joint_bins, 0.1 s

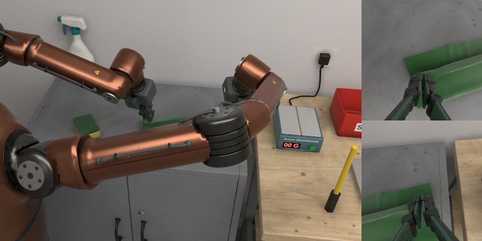R joints -26 107 9 77 -45 49 -44, 549 -647 91, 50 14 -85, 26 -97 -1, 4. L joints 122 -10 -84 70 87 -74 -89, 471 -389 90, 38 -11 -92, -28 -96 0, 4. Torso joints 354. Camera -507 -577 897, 77 6 -64, 10 -99 2

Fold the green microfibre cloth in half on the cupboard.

110 139 130 127 151 121 115 10 125 126 127 123 129 129 123 0 129
